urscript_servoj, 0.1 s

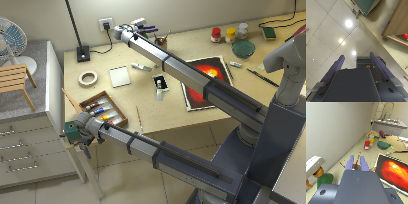R joints 9 235 219 -69 -100 94, 819 -512 982, -32 -88 -36, -94 34 0, 19. L joints 6 99 123 0 -90 0, 670 233 830, 0 0 -100, 9 -100 0, 80. Torso joints 579. Camera -117 711 2222, 40 -49 -78, -82 -57 -7
servoj([0.1563, 0.235, 0.219, -1.1987, -1.7486, 1.6399]) # right
rq_move(194) # right
servoj([0.1009, 0.099, 0.123, -0.0007, -1.5669, -0.0060]) # left
rq_move(0) # left
set_torso([0.579])

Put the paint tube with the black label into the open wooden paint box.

servoj([0.1428, 0.230, 0.214, -1.1480, -1.7313, 1.6027]) # right
rq_move(89) # right
